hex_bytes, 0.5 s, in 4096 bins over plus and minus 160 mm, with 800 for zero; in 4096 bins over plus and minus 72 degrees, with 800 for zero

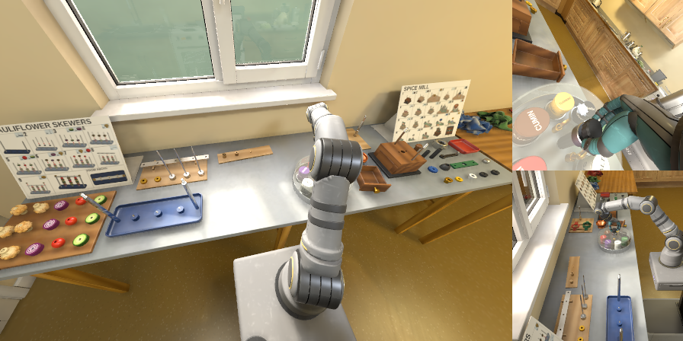R 283 509 462, 0 100 0, 54 0 -84, 29, tips 12 18 105, 18 61 106, 3 59 105. Base. Camera 634, 0 75 66, 100 0 0

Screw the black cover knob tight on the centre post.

8077FF7FC7FE80220F8238007BA801801844802803852802800800800
